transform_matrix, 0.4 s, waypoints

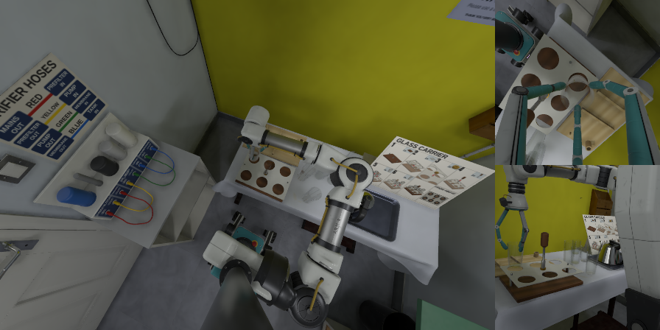R 502 185 152, 0 0 -100, 97 23 0, 56, tips 0 -34 199, 30 17 199, -29 17 199. Base. Camera 136 25 993, 31 17 -93, 48 -88 0
matrix: -0.233 0.972 0.000 0.502 0.972 0.233 0.002 0.185 0.002 0.001 -1.000 0.152; gripper: 0.056; thumb: 0.000 -0.034 0.199; index: 0.030 0.017 0.199; middle: -0.029 0.017 0.199
base: 0.000 0.000 0.000

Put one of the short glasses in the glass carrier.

matrix: -0.224 0.974 0.002 0.504 0.974 0.224 -0.005 0.183 -0.005 0.001 -1.000 0.112; gripper: 0.041; thumb: 0.000 -0.020 0.196; index: 0.013 0.006 0.194; middle: -0.014 0.006 0.195
